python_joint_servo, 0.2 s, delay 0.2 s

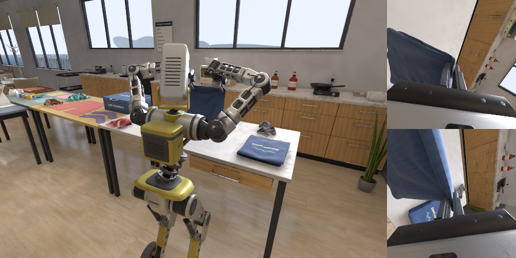R joints 141 33 -98 105 -86 84 -19, 461 -102 1216, 71 0 -71, 71 0 71, 8. L joints 147 32 -105 105 -82 80 161, 460 103 1217, 71 0 -71, 71 0 71, 8. Torso joints 350. Base. Camera -749 -491 1448, 84 41 -37, 44 -90 1
right.servo_j([2.469, 0.577, -1.714, 1.830, -1.501, 1.467, -0.326])
right.gripper.move(0.008)
left.servo_j([2.563, 0.558, -1.824, 1.830, -1.438, 1.393, 2.804])
left.gripper.move(0.008)
torso.move(0.350)
base.move(0.000, 0.000, 0.000)

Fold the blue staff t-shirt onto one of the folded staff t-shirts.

right.servo_j([2.470, 0.580, -1.714, 1.834, -1.501, 1.467, -0.327])
right.gripper.move(0.007)
left.servo_j([2.563, 0.557, -1.824, 1.830, -1.438, 1.394, 2.805])
base.move(0.000, 0.000, -0.075)
